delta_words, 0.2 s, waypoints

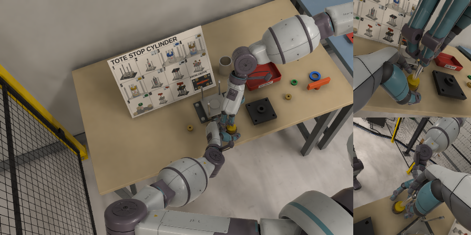R 75 1211 606, 0 100 1, -53 0 -85, 27, tips 22 34 153, 34 81 155, 9 82 155. L 69 1315 601, 63 65 43, 56 0 -83, 43, tips 22 -15 153, 22 -101 155, 9 -54 93. Base. Camera 1350, -11 89 45, 99 12 0

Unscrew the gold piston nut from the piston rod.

R left 2 down 1 near 1 ccw 25 tipright 1 open 1t500499500m500500500 L down 1 tipaway 0t500500500i500500500m500500500 B500500500
